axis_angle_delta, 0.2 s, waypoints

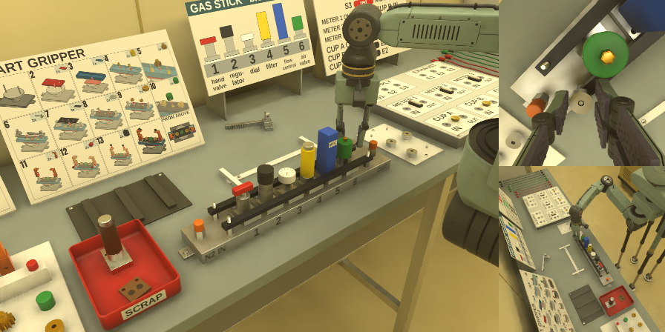R 615 -168 75, -1 0 -100, 70 72 0, 28. Base. Camera 96 460 526, 69 -47 -55, -58 -81 -4

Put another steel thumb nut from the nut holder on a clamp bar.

position: 0.0 0.0 2.0; rotation: -0.29 -0.25 0.92 0.2
base: 0.0 0.0 0.0
